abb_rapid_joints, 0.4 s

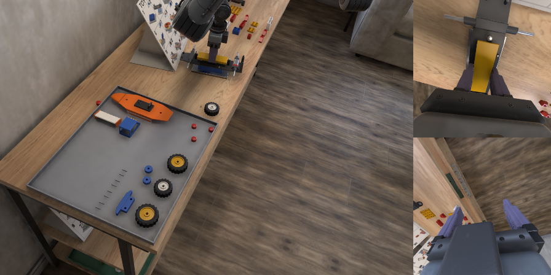R joints 2 8 34 99 18 -106 18, 359 -524 984, 0 0 -100, -94 -34 0, 94. L joints 19 19 -53 81 -68 -61 -20, 338 86 828, 0 -1 -100, 70 -72 0, 38. Torso joints 614. Base. Camera -526 853 1679, 47 -44 -76, -58 -81 11
T_ROB_R: MoveAbsJ [2.3,7.6,34.1,99.5,18.3,-106.5,17.9], vmax, fine, tool0;
T_ROB_R: g_MoveTo 94.0;
T_ROB_L: MoveAbsJ [19.0,18.8,-52.6,81.3,-68.1,-61.0,-20.2], vmax, fine, tool0;
T_ROB_L: g_MoveTo 38.1;
Set_torso [614.0];
Set_base [0.0,0.0,0.0];

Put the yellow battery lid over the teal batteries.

T_ROB_L: MoveAbsJ [19.3,18.7,-53.3,80.3,-66.6,-60.5,-21.3], vmax, fine, tool0;
T_ROB_L: g_MoveTo 26.9;
